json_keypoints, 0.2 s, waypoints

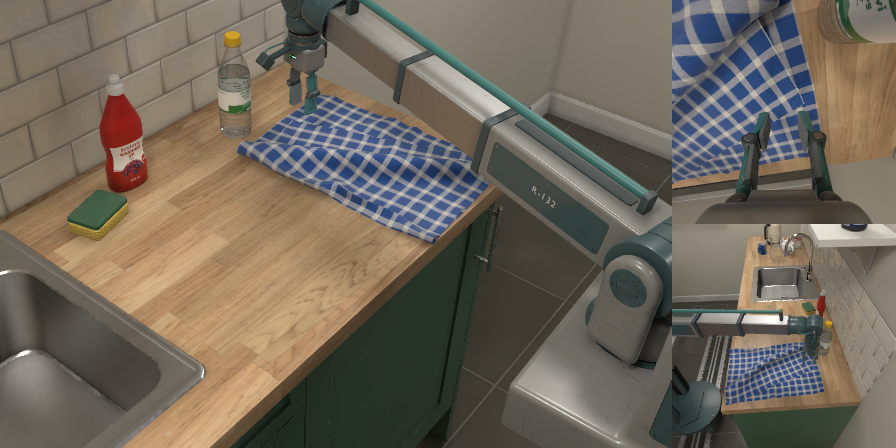R 834 -178 234, 0 0 -100, 98 -20 0, 36. Base. Camera -102 983 1124, 46 -63 -63, -79 -61 4
{"arm": {"points": [834.0, -177.7, 354.4, 806.9, -172.8, 234.3, 861.4, -183.7, 234.4]}, "base": [0.0, 0.0, 0.000]}

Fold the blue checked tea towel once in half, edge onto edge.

{"arm": {"points": [835.0, -178.3, 331.9, 807.7, -174.4, 211.8, 862.6, -183.2, 212.0]}, "base": [0.0, 0.2, 0.000]}
